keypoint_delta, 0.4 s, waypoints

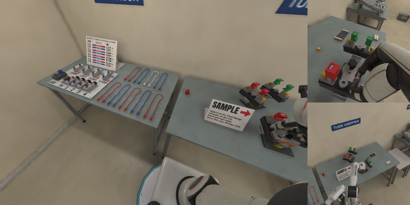R 645 470 227, 15 92 35, 92 0 -39, 12, tips 22 42 177, 22 87 178, 9 64 89, -15 61 80, -31 60 72. Base. Camera 643, 0 76 65, 100 0 0

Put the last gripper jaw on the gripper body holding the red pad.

R500511499511500494488500504t502518495i503483495m500500500r500499501l500500500 B500500500
